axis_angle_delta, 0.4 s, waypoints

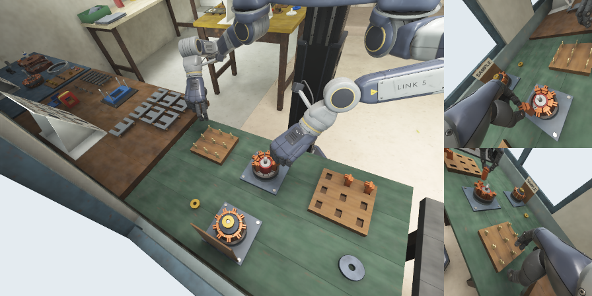R 345 -296 928, 0 0 -100, 87 50 0, 52, tips 15 14 124, 24 81 126, 6 80 125, -10 40 66, -21 39 59. L 434 55 931, -6 -9 -99, -84 55 0, 0, tips 16 -38 124, 17 -57 126, 7 -45 63, -11 -43 56, -22 -41 51. Base. Camera 780 165 1441, -46 -45 -77, -53 83 -17

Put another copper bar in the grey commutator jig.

right position: 0.0 0.0 0.0; gripper: 5.2; thumb: 0.0 0.1 0.0; index: 0.0 0.0 0.0; ring: 0.0 0.0 0.0; little: 0.0 0.0 -0.1
left position: 0.6 -1.2 -0.4; rotation: -0.05 0.02 1.00 12.5; thumb: 0.2 -1.6 -0.6; index: 0.2 1.5 -0.6; middle: 0.0 0.0 0.0; ring: 0.0 0.0 0.0; little: 0.1 0.0 0.0
base: 0.0 0.0 0.0
